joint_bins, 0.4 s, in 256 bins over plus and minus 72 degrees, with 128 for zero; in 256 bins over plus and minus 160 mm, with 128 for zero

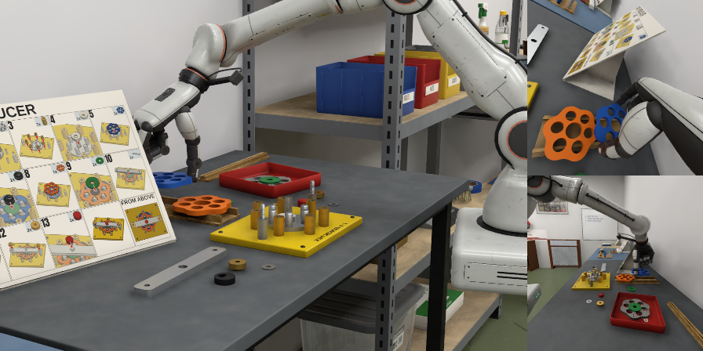R joints 4 35 78 23 57 -85, 764 63 74, -1 1 -100, 71 71 0, 68, tips 22 7 177, 21 129 178, 9 64 89, -14 60 80, -31 59 73. Torso joints 450. Base. Camera 159 1693 501, 23 -94 -24, -97 -24 0

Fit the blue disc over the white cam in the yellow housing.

119 96 171 127 94 172 99 128 128 128 128 128 128 128 128 128 127 129 128 128 128 128 128 128 128 128
